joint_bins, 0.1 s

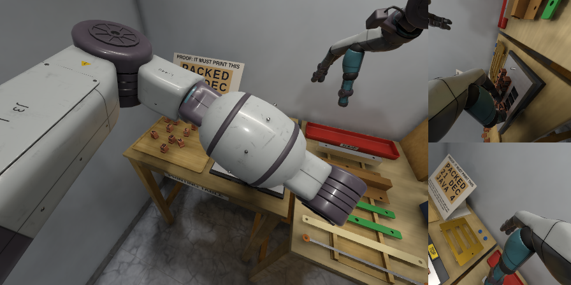R joints 87 64 -28 119 -116 94 -142, 685 -369 254, 0 0 -100, 100 0 0, 119, tips 21 -14 152, 30 130 154, 6 130 154. L joints 128 -3 -110 119 48 -115 83, 541 -137 49, 30 62 -73, -92 39 -4, 11, tips 21 -36 153, 24 -80 155, 9 -54 93. Torso joints 342. Base. Head -3 46. Camera 243 -4 493, 70 -3 -72, -5 -100 0

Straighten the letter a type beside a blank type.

128 128 128 128 128 128 128 255 128 128 128 128 128 128 128 128 128 128 128 127 128 127 128 128 24 128 128 128 128 128 128 128 128 128 128 128 128 128 128 128
